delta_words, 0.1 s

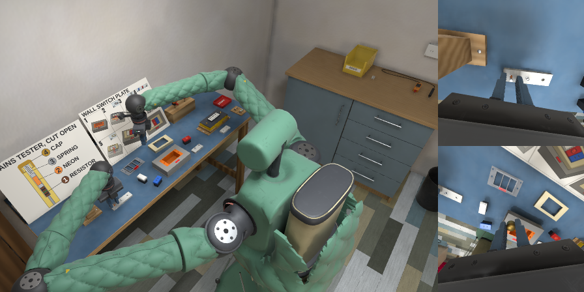R -355 993 1092, 0 100 0, -4 0 100, 18. L -469 1137 838, 0 100 0, 70 0 72, 20. Camera 1987, 0 69 73, 100 0 0

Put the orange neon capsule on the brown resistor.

R right 0 close 6 L down 3 tipaway 0
